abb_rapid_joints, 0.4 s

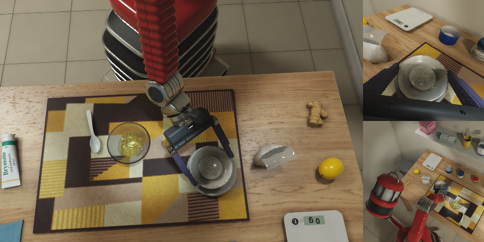R joints -49 36 116 -51 -30 -152, 386 580 60, 15 77 -62, 98 -20 -1, 123. Camera 555 612 873, -25 -22 -94, -67 75 0
MoveAbsJ [-48.7,36.5,115.8,-51.1,-30.4,-152.1], vmax, fine, tool0;
g_MoveTo 123.0;

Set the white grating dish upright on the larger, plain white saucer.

MoveAbsJ [-49.2,38.9,114.3,-49.2,-30.9,-153.8], vmax, fine, tool0;
g_MoveTo 128.0;
